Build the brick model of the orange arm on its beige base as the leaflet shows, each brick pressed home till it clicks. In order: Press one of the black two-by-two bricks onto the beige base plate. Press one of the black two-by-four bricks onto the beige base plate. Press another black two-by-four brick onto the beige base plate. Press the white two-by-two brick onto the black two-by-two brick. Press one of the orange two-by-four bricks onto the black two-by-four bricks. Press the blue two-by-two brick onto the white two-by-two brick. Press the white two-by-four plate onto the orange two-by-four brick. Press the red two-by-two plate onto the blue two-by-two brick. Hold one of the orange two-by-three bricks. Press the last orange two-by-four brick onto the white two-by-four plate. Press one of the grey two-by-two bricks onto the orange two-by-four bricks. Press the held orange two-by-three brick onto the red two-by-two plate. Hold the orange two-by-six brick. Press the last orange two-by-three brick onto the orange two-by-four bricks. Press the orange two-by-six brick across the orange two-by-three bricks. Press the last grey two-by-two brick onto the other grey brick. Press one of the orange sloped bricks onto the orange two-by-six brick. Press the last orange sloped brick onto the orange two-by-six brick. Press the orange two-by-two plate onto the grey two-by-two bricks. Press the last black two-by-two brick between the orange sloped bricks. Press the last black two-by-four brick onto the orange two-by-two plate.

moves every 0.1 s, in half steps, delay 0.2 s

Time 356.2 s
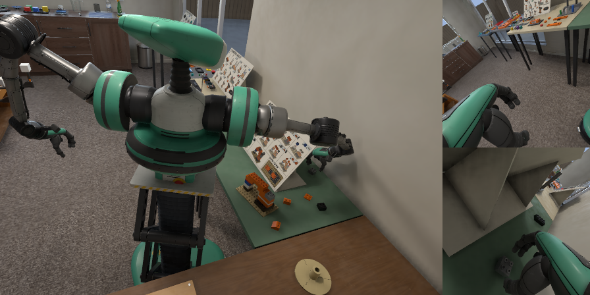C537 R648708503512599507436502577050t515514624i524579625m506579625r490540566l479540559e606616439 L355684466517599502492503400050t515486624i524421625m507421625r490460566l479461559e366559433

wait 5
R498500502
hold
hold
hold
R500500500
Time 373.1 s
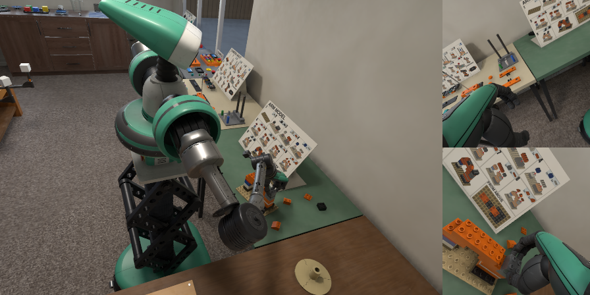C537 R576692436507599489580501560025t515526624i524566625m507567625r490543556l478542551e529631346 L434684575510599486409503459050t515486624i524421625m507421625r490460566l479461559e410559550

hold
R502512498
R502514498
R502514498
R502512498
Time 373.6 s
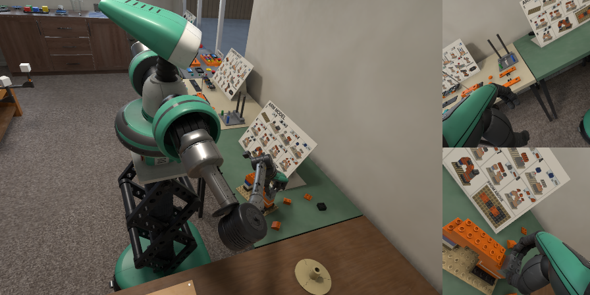C537 R576693436507599489580501560025t515526624i524566625m507567624r490543556l478542551e529632346 L434684575510599486409503459050t515486624i524421625m507421625r490460566l479461559e410559550

R500512500
R500514500
hold
R500516498
R500518498
hold
R500520498
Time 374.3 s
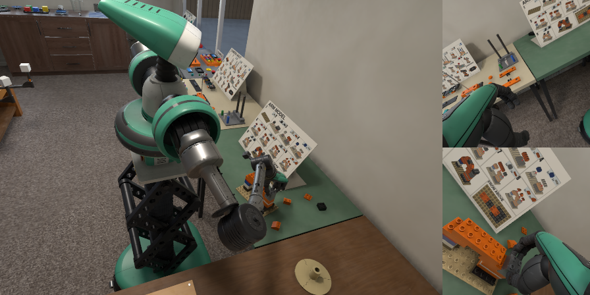C537 R576693436508599489580501560025t515526624i524566625m507566624r490543556l478542551e529632346 L434684575510599486409503459050t515486624i524421625m507421625r490460566l479461559e411559550

hold
R500522498
R500524498
R499526496
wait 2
R500518498
R500510498
R500506498
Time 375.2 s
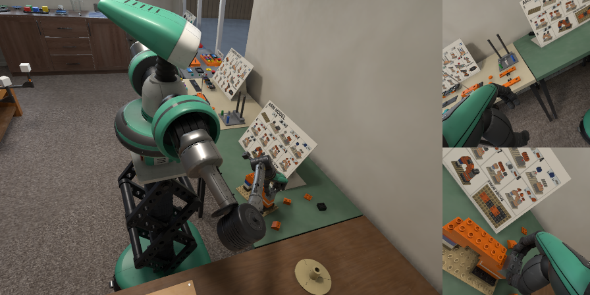C537 R576693437508599489580500560025t515526624i524566624m506566624r490543556l478542551e529632346 L434684575510599486409503459050t515486624i524421625m507421625r490460566l479461559e410559550

R500500498
hold
hold
Rt502524493i498489497m499490497
Rt500508498i499496499m500497499
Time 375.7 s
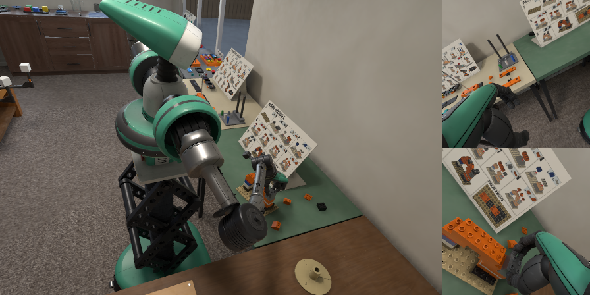C537 R576693436507599489580501560026t515526624i524566625m506566624r490543556l478542551e529632346 L434684575510599486409503459050t515486624i524421625m507421625r490460566l479461559e411559550

Rt500499500i500501500m500501500
Rt500499500
Rt500499500i500502500m500502500
Rt500498500i500502500m500502500
Rt500494500i500506500m500506500r500499501l500499501
R500498500t500490500i500511500m500511500r500499504l500500503
Rt500492500i500508500m500508500l500499504
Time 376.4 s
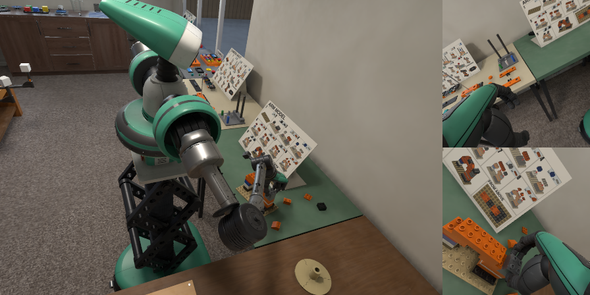C537 R576693436507599488580502560034t515521624i524571625m507571625r490542556l478542551e529632346 L435684575510599486409503459050t515486624i524421625m507421625r490460566l479461559e411559550

Rt500496500r500499507l501498506
Rm500501501r500499505l501498503
R500500500r500499505l500500502
Rr500500502l500500502
R500498500i500501500
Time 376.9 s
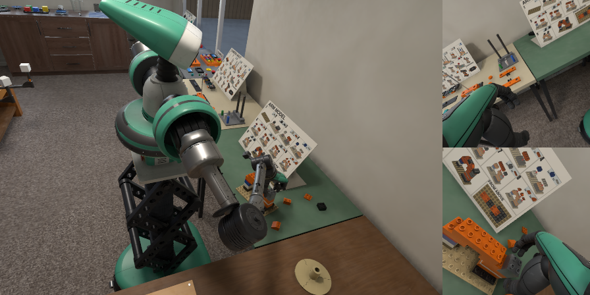C537 R576693436507599488580502560050t515514624i524579625m507579625r490540565l478540557e529632346 L435684575510599486409503459050t515486624i524421625m507421625r490460566l479461559e411559550

hold
R502494500l501499501
R500494500
R500492500
R500490500
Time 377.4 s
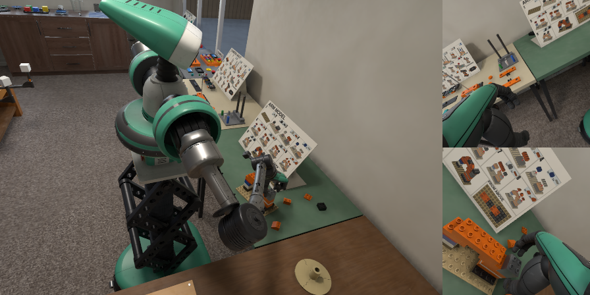C537 R576692436507599488580501560050t515514624i524579625m507579626r490540566l479539560e529631346 L435684575510599486409503459050t515486624i524421625m507421625r490460566l479461559e411559550

R500488500
R498490500
R500494500
hold
hold
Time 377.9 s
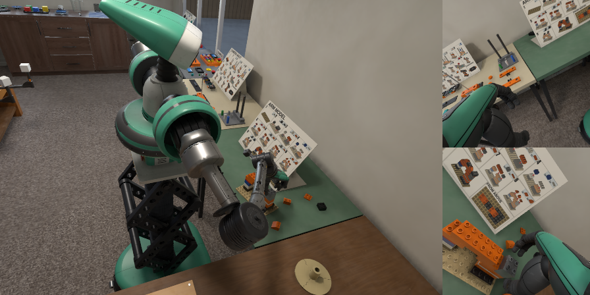C537 R576690436507599488580501560050t515514624i524579625m507579626r490540566l479539560e529630345 L435684575510599486409503459050t515486624i524421625m507421625r490460566l479461559e411559550

hold
R500492500
R500484498500498500500
R502482489502494500500
R508484480502490502500
R511484465501486504500
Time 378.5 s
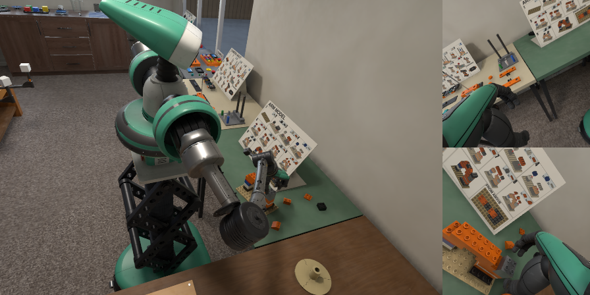C537 R576687436507599489579501561050t515514624i524579625m507579626r490540566l479539560e529627344 L435684575510599486409503459050t515486624i524421625m507421625r490460566l479461559e411559550

R514486452499480504500
R516494443499476506500
R520504439500472508500
R520514440500472508500
R519520447499474506500
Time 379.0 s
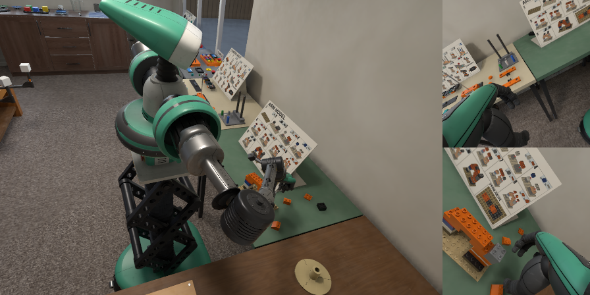C537 R580685423505599490565505576050t515514624i524579625m507579626r490540566l479539560e527605338 L434684575510599486409503459050t515486624i524421625m507421625r490460566l479461559e410559550

R515532458499478504500
R512546469499480504500
R504560481499482504500
R496568489497484505500
R497562495497486503500
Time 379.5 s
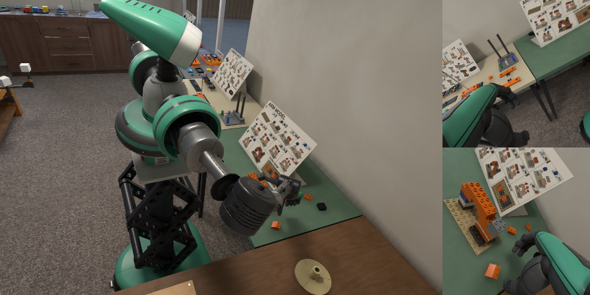C537 R584694413502599490549508587050t515514624i524579625m507579626r490540566l479539560e527605338 L434684575510599486409503459050t515486624i524421625m507421625r490460566l479461559e411559550

R499550496498488502500
R502536498500492502500
R500526498500494500500
hold
R500504500
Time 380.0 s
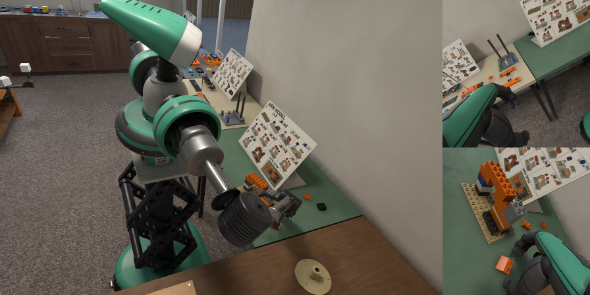C537 R583708411501599489539510592050t515514624i524579625m507579626r490540566l479539560e527616339 L435684575510599486409503459050t515486624i524421625m507421625r490460566l479461559e411559550

hold
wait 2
R500500500
R502504500
R502510502
R500512502
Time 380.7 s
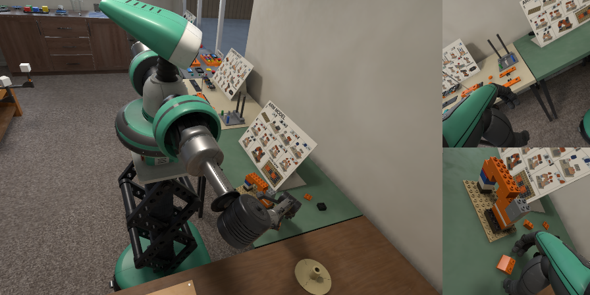C537 R583709411501599489538510592050t515514624i524579625m507579626r490540566l479539560e527617339 L435684575510599486409503459050t515486624i524421625m507421625r490460566l479461559e410559550

R500510500
R500510500498500502500
R500510502
R500512502500500500500
R502512502
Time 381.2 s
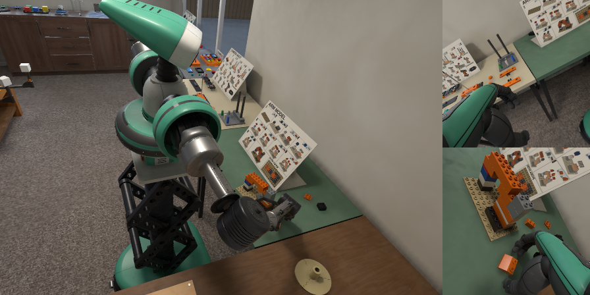C537 R584712412500599488538511592050t515514624i524579625m507579626r490540566l479539560e527621340 L435684575510599486409503459050t515486624i524421625m507421625r490460566l479461559e411559550

R500512502
R500510502
R502508502
hold
R500500500
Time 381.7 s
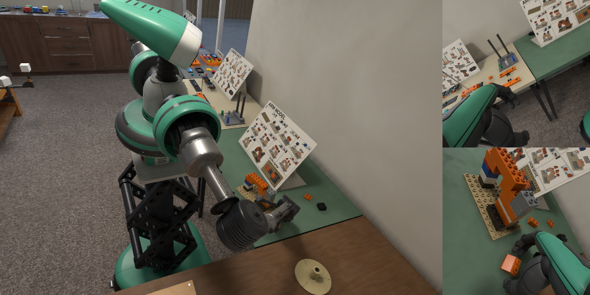C537 R584715412500599488538511592050t515514624i524579625m507579626r490540566l479539560e527624341 L435684575510599486409503459050t515486624i524421625m507421625r490460566l479461559e411559550

Ri499501501
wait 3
Rt500505500i500495500m500495500
hold
Rt500505500i500494500m500494500
Rt500504500i500494500m500494500
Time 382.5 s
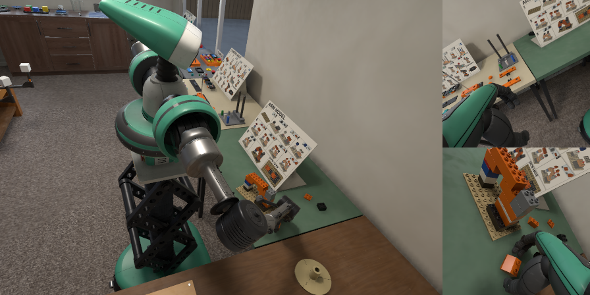C537 R584715412500599488538511592043t515517624i523576626m507576626r490540566l479539560e527623341 L434684575510599486409503459050t515486624i524421625m507421625r490460566l479461559e410559550

Rt500504500i500494500m500494500
Rt500504500i500494500m500494500
Rt500504500i500494500m500494500
Rt500504500i500494500m500494500
Rt500501500i500498500m500499500
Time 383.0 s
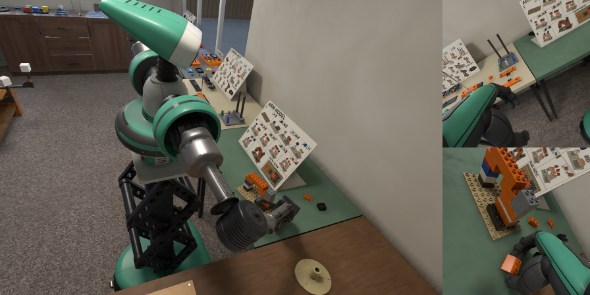C537 R584715412500599488538511592029t515522625i524567626m507566626r490540566l479539560e527624341 L435684575510599486409503459050t515486624i524421625m507421625r490460566l479461559e411559550

Rt501513497i499494498m499495497r500500499l500500499
Rt502525493i499489496m499490495r500500497l500500497
Rt503533489i498485495m499486494
Rt503531489i498485495r500500497l501500497
Rt503531489i498483495m500484494r500500497l501501497
hold
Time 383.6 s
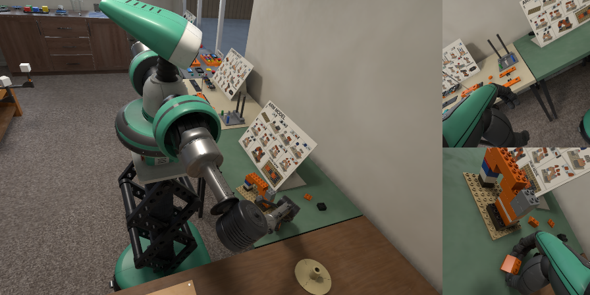C537 R584715412500599488538511592026t515524624i524565626m506565625r490540563l479539557e527624341 L435684575510599486409503459050t515486624i524421625m507421625r490460566l479461559e411559550

Ri498483494r500500497l500500498
Rl500500498
R500496500m498484493r500501497l500500498
R500486500
R500472500500502500500
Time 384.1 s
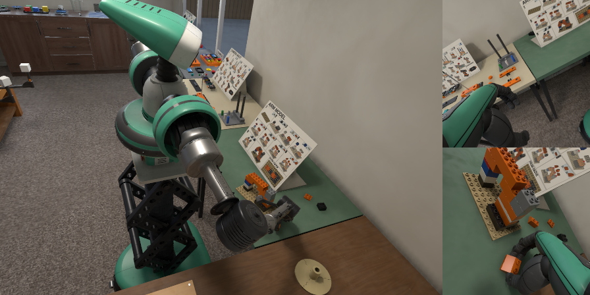C537 R584715412500599488538511592026t515524624i524565626m507565626r490540559l479540553e527623341 L435684575510599486409503459050t515486624i524421625m507421625r490460566l479461559e411559550

R500458500500504500500t504531489r500501499l500501499
R498442502500506500500
R497424507500510500500
R497414513500514500500r499501499l500501499
R494412522502518502500
